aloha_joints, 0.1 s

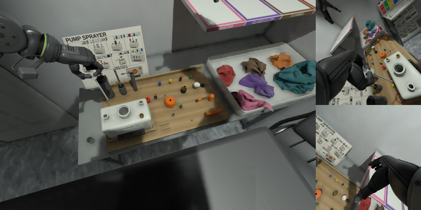R joints -17 133 33 104 109 -57 40, 517 -271 525, 0 0 -100, 100 0 0, 81, tips 13 -10 103, 18 89 104, 3 89 105, -11 90 102, -24 88 86. L joints 96 57 -89 117 108 -57 -23, 443 109 362, 4 -3 -100, -18 98 -4, 1, tips 15 -29 90, 16 -46 92, 6 -38 53, -9 -35 47, -18 -35 43. Torso joints 850. Base. Head -15 61. Camera 117 -17 682, 46 -13 -88, -26 -97 0
[1.680, 0.993, -1.550, 2.048, 1.888, -0.990, -0.396, 0.01, 0.015, -0.029, 0.090, 0.016, -0.046, 0.092, 0.006, -0.038, 0.053, -0.009, -0.035, 0.047, -0.018, -0.035, 0.043, -0.305, 2.326, 0.573, 1.819, 1.904, -1.002, 0.694, 1.00, 0.013, -0.010, 0.103, 0.018, 0.089, 0.104, 0.003, 0.089, 0.105, -0.011, 0.090, 0.102, -0.024, 0.088, 0.086, 0.850, 0.000, 0.000, 0.000, -0.264, 1.068]

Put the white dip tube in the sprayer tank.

[1.650, 1.155, -1.547, 2.208, 1.883, -0.978, -0.402, 0.00, 0.016, -0.034, 0.088, 0.017, -0.041, 0.089, 0.006, -0.038, 0.053, -0.009, -0.035, 0.047, -0.018, -0.035, 0.043, -0.306, 2.327, 0.573, 1.818, 1.903, -1.001, 0.694, 1.00, 0.013, -0.010, 0.103, 0.018, 0.089, 0.104, 0.003, 0.089, 0.105, -0.011, 0.090, 0.102, -0.024, 0.088, 0.086, 0.850, 0.000, 0.000, 0.000, -0.264, 1.067]
